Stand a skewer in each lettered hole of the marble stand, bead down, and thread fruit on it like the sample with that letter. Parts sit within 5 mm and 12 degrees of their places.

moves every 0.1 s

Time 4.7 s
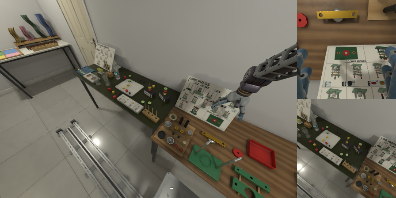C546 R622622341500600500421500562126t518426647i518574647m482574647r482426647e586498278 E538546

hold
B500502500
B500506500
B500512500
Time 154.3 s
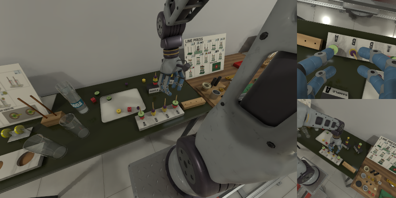C548 R526580335516596479418501442040t518472647i518528647m482528647r482472646e535465272 E479548

R458512501499482500500
R457513500499482500500
R457511499499482500500
R457510500499482500500
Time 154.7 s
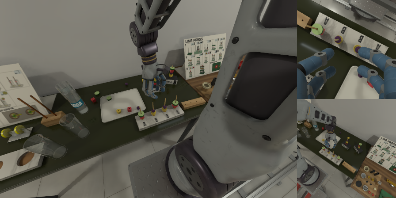C548 R507585335523596482437501422040t518472647i518528647m482528647r482472646e529466279 E479548

R458510500499482500500
R458511500499482499500
R457511499499482499500
R457511498499482500500
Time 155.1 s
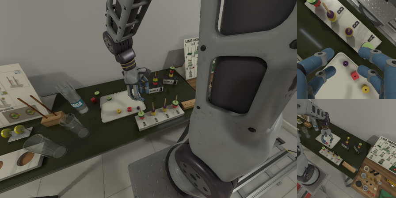C548 R489589335529595488461500408040t518472647i518528647m482528647r482472646e518469286 E479548

R458511499499482500500
R458512500500482499500
R458514499500482499500
R460517499500482499500
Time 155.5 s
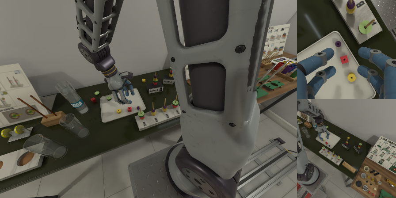C548 R471595335533594496487500401040t518472647i518528647m482528647r482472646e506473290 E479548

R465521500500483499500
R471527499500484500500
R479531498500486500500
R488532498500491500500
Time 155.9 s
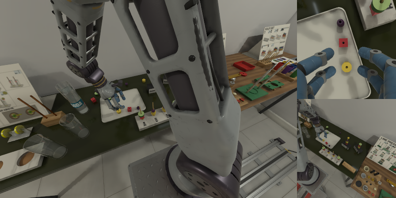C548 R460605335534594503508500400040t518472647i518528647m482528647r482472646e493480293 E479548

R494528499500495500500
R498519500
R499510500
R500504500
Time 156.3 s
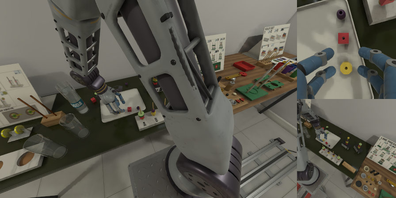C548 R459614335534594504512500401040t518472647i518528647m482528647r482472646e488484296 E479548

hold
hold
R500504500
R499509501500501500500
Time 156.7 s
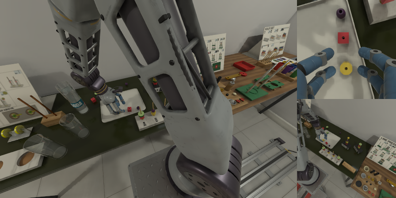C548 R459615335534594504512500401040t518472647i518528647m482528647r482472646e487484297 E479548

R499513501500502500500
R499515501
R500512500
R499507500
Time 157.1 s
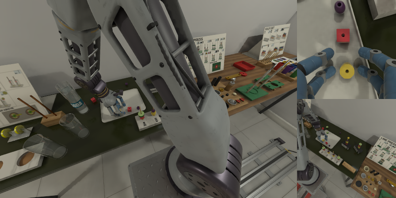C548 R458621335534594503510500401040t518472647i518528647m482528647r482472646e484487299 E479548

R500503500
hold
hold
hold
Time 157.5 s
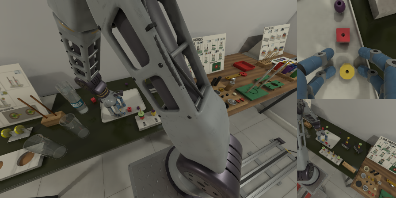C548 R458622335534594504510500401040t518472647i518528647m482528647r482472646e483488299 E479548

hold
Rt500503500i500496500m500496500r500503500
Rt500507500i500493500m500495500r500507500
Rt500510500m500495500r500510500
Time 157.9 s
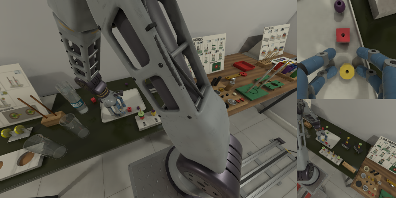C548 R458622335534594504510500401034t518475647i518525647m482525647r482475646e484488299 E479548

Rt500505500i500495500m500495500r500505500
Rt500504500i500495500m500495500r500505500
Ri500497499m500497499r500502499
Rt500505499i500494498m500494498r500507498
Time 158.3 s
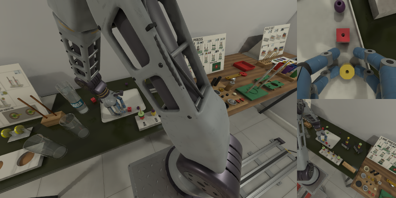C548 R458622335534594504510500401021t518482647i518519646m482521647r482481647e484488299 E479548

Ri500495498m500494498
R500497500t500504499i500495499m500493498r500507498
R500491500t500498501i500502502m500497501r500501501
R502480499500501500500i500503502
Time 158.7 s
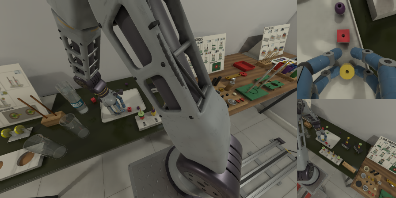C548 R459619335534594503510500401015t518485646i518516646m482520647r482481647e484487299 E479548

R504467498t500497501m500496500
R510461495500502500500r500503499
R518462491500503500500m500496499
R526466487500504500500r500504499
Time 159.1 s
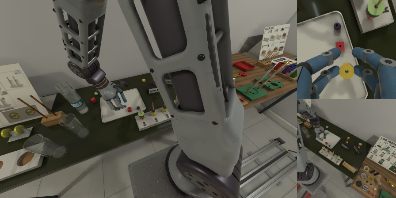C548 R463605333534594503507500400018t518483647i518517647m482519648r482480647e495478292 E479548

R533470482500505500500m500495498r500504499
R538473479500505499500
R540475479500504499500m500495498r500505499
R536479482499503500500m500495498r500505498
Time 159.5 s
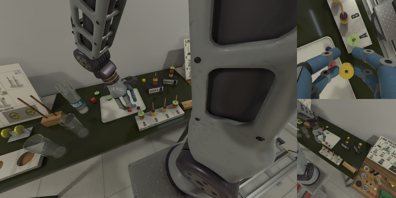C548 R480592323534594501500501400018t518483647i518517647m482519647r482480647e512469281 E479548

R529482485499503500500r500506498
R520487490m500494498
R512491494500501499500r500506498
R507496498r500507498
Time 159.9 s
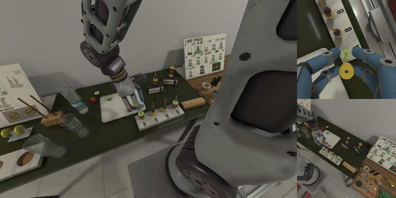C548 R488586319534594499498500400018t518483647i518517647m482519647r482481647e522466274 E479548

R503498499
Rm500493498
R499500500r500508498
hold
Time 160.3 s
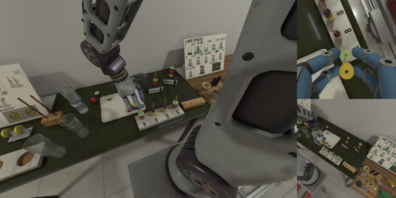C548 R489586319534594499498500400018t518483647i518517647m482519647r482481647e522466273 E479548

Rr500508497
Rm500492498
Rr500508497
Rm500491497r500508497
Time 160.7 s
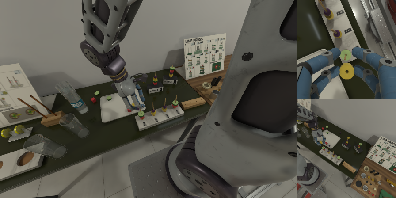C548 R489586319534594499498500400018t518483647i518517647m482519647r482481647e522466273 E479548

hold
R502500500r500509497
R507501502499500499500
R511502503498500497500m500490497
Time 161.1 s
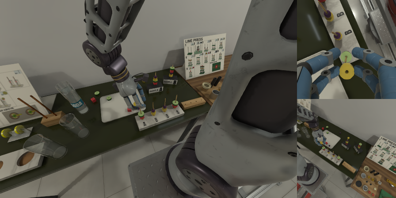C548 R490587320535594498497499400018t518483647i518517647m482519647r482481647e523466273 E479548

R510503503497500496500
R506504502498500497500
R503505502
R502508501r500510497
